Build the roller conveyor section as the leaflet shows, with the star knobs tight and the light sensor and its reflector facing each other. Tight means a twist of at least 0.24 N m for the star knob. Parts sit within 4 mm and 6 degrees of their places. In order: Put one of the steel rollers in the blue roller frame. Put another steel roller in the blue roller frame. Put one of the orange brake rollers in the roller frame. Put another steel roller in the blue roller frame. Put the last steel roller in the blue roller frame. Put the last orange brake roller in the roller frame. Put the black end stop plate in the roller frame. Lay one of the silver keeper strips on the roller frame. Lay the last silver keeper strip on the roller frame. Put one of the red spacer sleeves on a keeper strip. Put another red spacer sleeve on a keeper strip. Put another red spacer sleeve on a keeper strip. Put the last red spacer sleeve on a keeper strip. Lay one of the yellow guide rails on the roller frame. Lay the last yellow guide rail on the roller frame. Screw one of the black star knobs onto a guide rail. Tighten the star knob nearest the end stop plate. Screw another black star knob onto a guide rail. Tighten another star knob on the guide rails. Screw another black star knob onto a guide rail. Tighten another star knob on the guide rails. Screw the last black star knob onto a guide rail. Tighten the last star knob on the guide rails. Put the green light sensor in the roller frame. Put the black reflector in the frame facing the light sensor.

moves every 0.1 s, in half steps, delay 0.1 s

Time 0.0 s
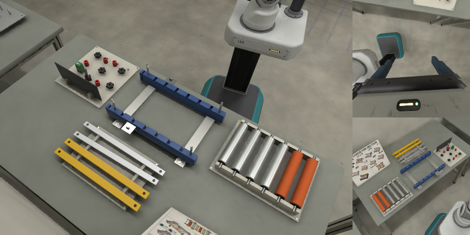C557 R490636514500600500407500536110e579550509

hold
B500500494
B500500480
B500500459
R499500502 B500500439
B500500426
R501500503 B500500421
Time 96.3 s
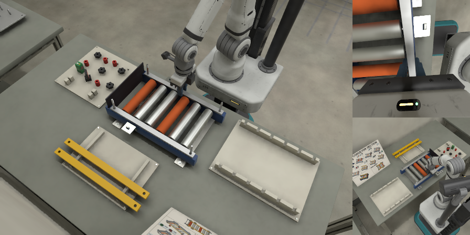C557 R511711417500600500555500584019e559583458

hold
R500498500
R500488500
R497478501
R491472503
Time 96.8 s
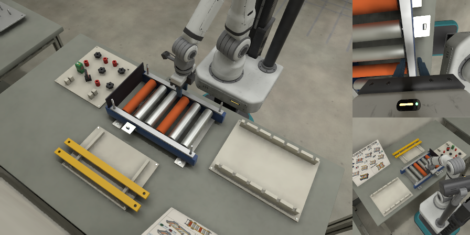C557 R511709417500600500555500584032e561583460

R475470506
R441468512500498500500
R413466520
R393464524
R386462526
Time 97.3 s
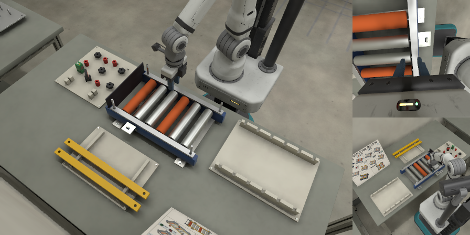C557 R499702420500600500554500584032e559583460

R384462527502498501500
R384464527
R382464526
R382468526
R384486527500498500500
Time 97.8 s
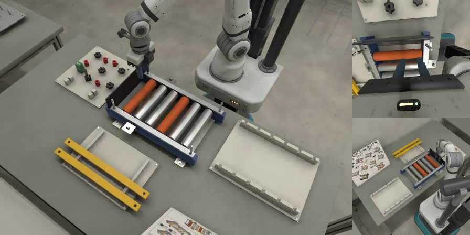C557 R469692426501600500553500585032e544585455

R384510525
R384536525501498503500
R384554525501498503500
R389564524
R398566523
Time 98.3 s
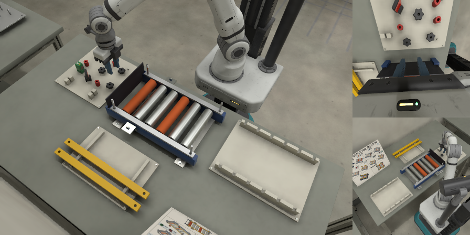C557 R435698434501600500552499585032e513598452

R418564519
R439560513
R464538507499498502500
R483514501
hold
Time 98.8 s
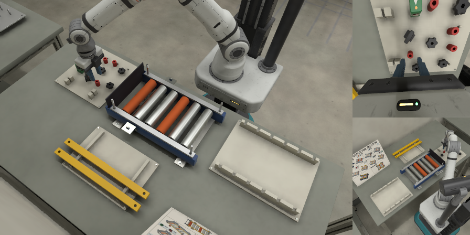C557 R418711437501600500551500586032e499608451

hold
R500500500
hold
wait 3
R500516500
R500532500500502500500
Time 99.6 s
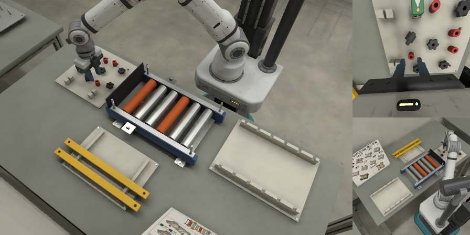C557 R418711437500600500551500586032e498609451

R500544500
R502544501
R502534501
R500524500
R500512500
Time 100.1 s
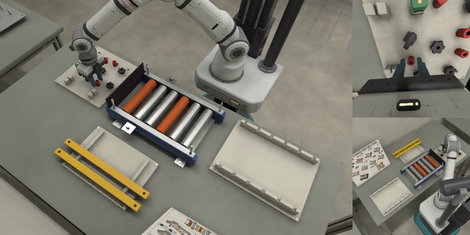C557 R418721437500600500552500585032e495612451

hold
hold
hold
hold
R500500500500500500477
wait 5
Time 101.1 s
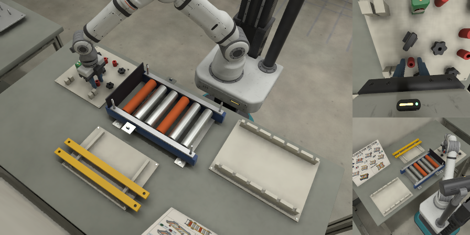C557 R418723437500600500552500585031e495612451

hold
hold
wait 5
R502494501
R510470501
R525444502
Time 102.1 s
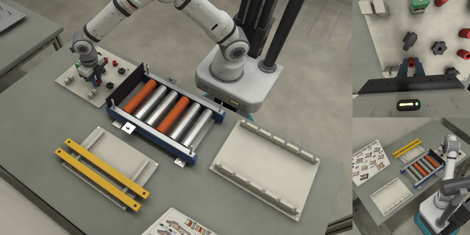C557 R418722437500600500552500585018e496611451

R558430504
R591426505
R609424507
R618422507
R620424508
